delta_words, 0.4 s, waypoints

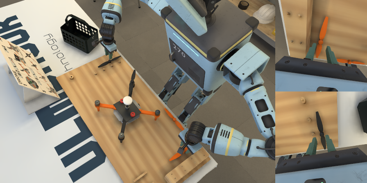R -106 1112 995, 0 100 0, -62 0 79, 29. L 321 1124 404, 1 100 1, -54 0 84, 34. Base. Camera 1946, 6 83 55, 100 -7 0

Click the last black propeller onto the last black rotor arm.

R right 3 down 56 away 5 cw 2 L right 0 B500500500
